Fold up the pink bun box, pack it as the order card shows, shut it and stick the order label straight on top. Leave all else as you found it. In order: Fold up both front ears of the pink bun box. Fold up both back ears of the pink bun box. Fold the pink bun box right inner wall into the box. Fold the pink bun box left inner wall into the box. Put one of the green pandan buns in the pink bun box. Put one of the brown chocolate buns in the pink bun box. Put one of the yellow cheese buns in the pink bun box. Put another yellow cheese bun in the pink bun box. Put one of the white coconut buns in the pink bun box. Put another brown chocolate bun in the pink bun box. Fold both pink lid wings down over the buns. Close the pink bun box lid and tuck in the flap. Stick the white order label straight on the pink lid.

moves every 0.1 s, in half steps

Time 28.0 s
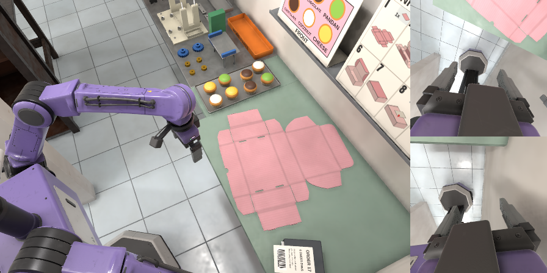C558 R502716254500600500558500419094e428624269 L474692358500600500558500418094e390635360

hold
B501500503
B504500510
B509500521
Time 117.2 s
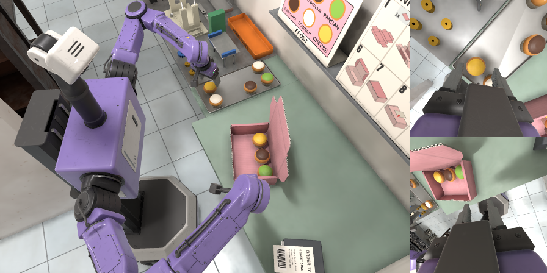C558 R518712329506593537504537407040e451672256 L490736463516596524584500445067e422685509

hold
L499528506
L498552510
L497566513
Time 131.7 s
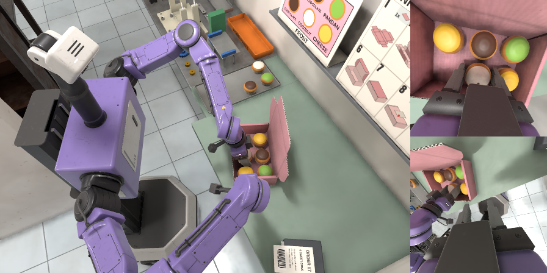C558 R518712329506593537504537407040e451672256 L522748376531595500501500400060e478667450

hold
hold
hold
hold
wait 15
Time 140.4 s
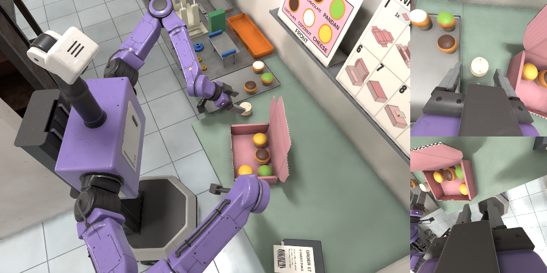C558 R518712329506593537504537407040e451672256 L519738431571569517522501402076e449674496

L488544489502500477500
hold
hold
hold
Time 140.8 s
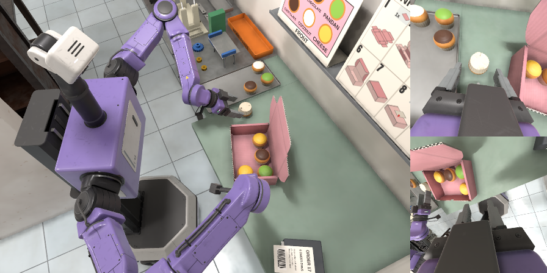C558 R518712329506593537504537407040e451672256 L518742430576563517522500402076e452676495

L500500500
hold
L510508502
L522520505
L535532508
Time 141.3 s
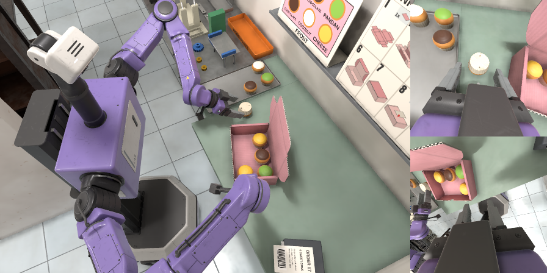C558 R518712329506593537504537407040e451672256 L519743430576563517522500402076e453676494

L540538508
L540538508
L536534509
L526526507
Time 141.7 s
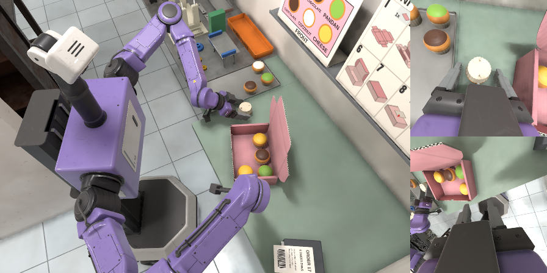C558 R518712329506593537504537407040e451672256 L525749432576563517522500402076e456678493

L517514504
L507506502500500500468
hold
hold
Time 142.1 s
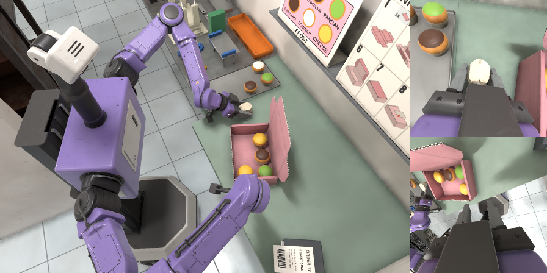C558 R518712329506593537504537407040e451672256 L527751432576563517522500402045e457678492

hold
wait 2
L500494500500500503500
L499482498498500510500e491492505
L496478498493500526500e485484507
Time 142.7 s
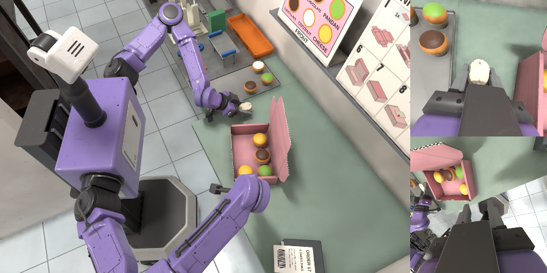C558 R518712329506593537504537407040e451672256 L527750432574565517522500402045e456678492

L490482498488498549500e487474503
L485488497484494568500e495468494
L479492494480494579500e506470485
L477492491478494583500e517474476
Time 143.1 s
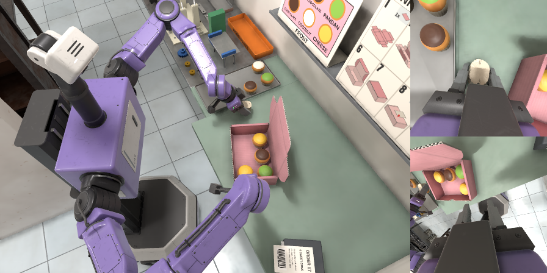C558 R518712329506593537504537407040e451672256 L525748432547588512525501403045e455674492

L475492489476494584500e527482470
L474494488475492586500e539494463
L474496488475492586500
L476498486472492585500
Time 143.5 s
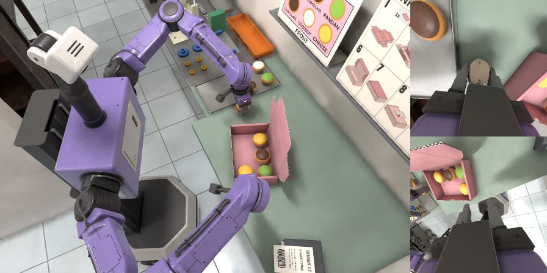C558 R518712329506593537504537407040e451672256 L521747431502600501529501404045e460672487

L477498488472494585500
L477500488471494584500
L475500489471494584500e560540435
L477502488469492582500e562556431
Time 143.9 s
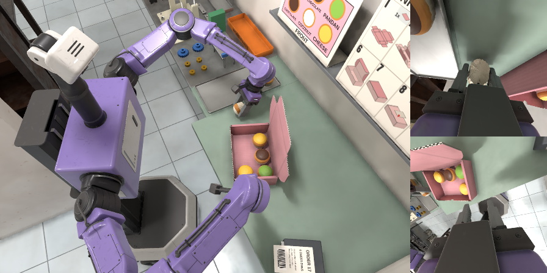C558 R518712329506593537504537407040e451672256 L518747429458589486532500405045e469675478

L478502489469492582500e561568424
L482506491473494571500
L489512493481498549500
L495512497489500527500
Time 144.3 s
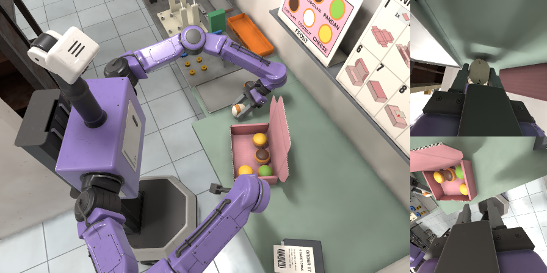C558 R519712329506593537504537407040e451672256 L515748428430566473535500406045e477685467

hold
L497504500498500504529
hold
hold
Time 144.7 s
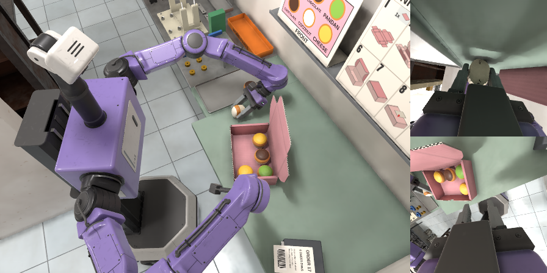C558 R518712329506593537504537407040e451672256 L515749428428563473535499406045e478687464

hold
hold
hold
hold
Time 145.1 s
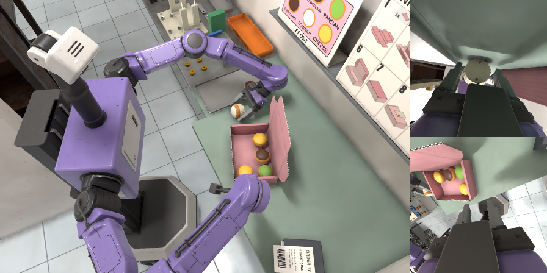C558 R518712329506593537504537407040e451672256 L515749428428563473535500406074e478687464

hold
hold
hold
L500500500507498486500
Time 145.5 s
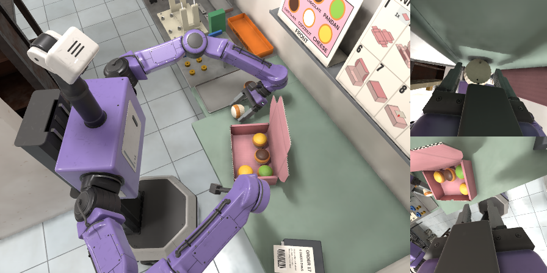C558 R518712329506593537504537407040e451672256 L515749428428563473535500406074e478687464

L501500502517498460500
L505502503526500434500
L508502504531502418500e433430589
L508502504533502411500e428438585
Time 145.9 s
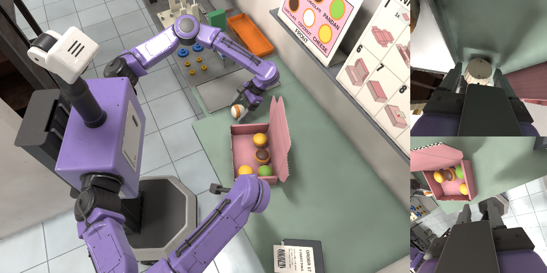C558 R518712329506593537504537407040e451672256 L515750429452586483536501407074e472679474

L511500504533502408500e427450578
L513500503532502406500e433456563
L513498500532502406500e438466554
L511498501533502408500
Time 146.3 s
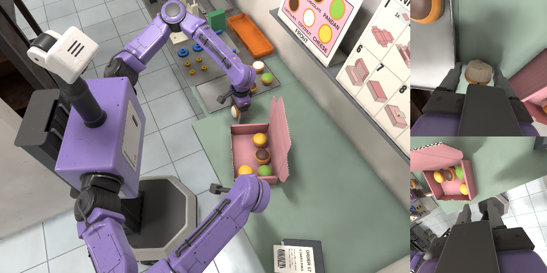C558 R518712329506593537504537407040e451672256 L517750429500600501536501407074e462671485

L510496500533502408500
L508494501534502410500e479476509
L508494501531502409500
L508492501531502409500
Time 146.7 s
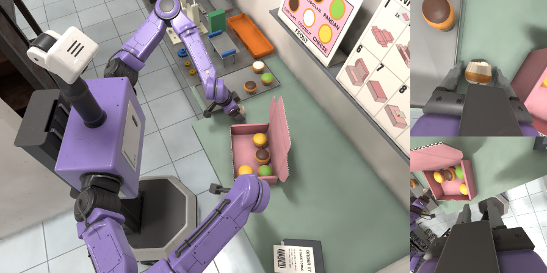C558 R518712329506593537504537407040e451672256 L518750430547586519536501407074e457667487

L508492501533502408500e541498458
L506490498527502423500e547506453
L503492495518502449500
hold
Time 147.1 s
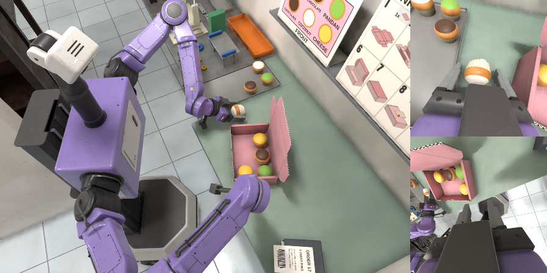C558 R518712329506593537504537407040e451672256 L519749430575560528535500406074e463667481

L502498499
hold
hold
L500500503
L498500504500500500470
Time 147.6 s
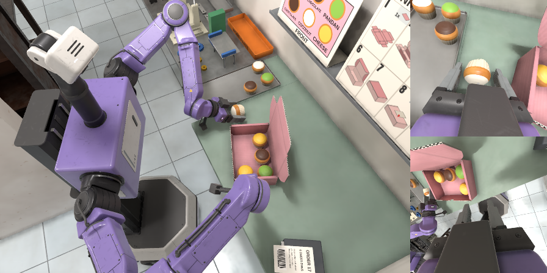C558 R518712329506593537504537407040e451672256 L519749430577557529535500406074e464668480

L497500505
hold
hold
hold
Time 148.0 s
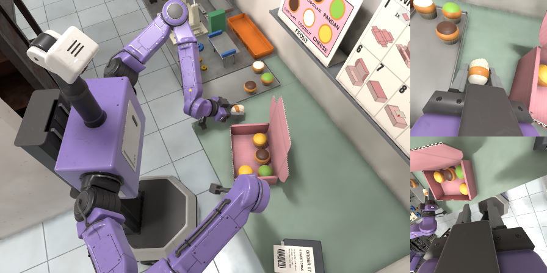C558 R518712329506593537504537407040e451672256 L519749430577557529535500406046e463668481

hold
L500496500
L500486500498500504500
L498472501495500512500
L497456500490504535500
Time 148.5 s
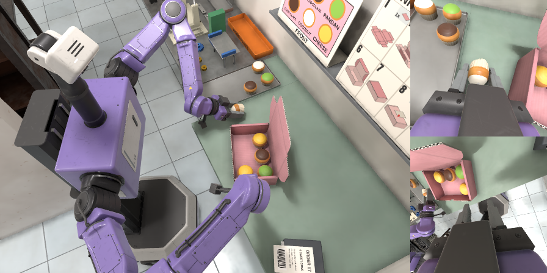C558 R518712329506593537504537407040e451672256 L519747430574561528535500406045e462667482

L496442495483508555500
L498434481478514570500e439474540
L497432461476520577500e464478516
L496438436475524580500e503478482
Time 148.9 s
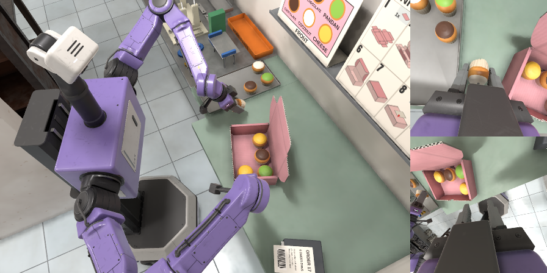C558 R518712329506593537504537407040e451672256 L518737428549586517528502404045e453662488

L496446413477526579500e536478449
L496456394481524575500e561480424
L497466383485524570500e575488405
L498476378487522563500e580498393
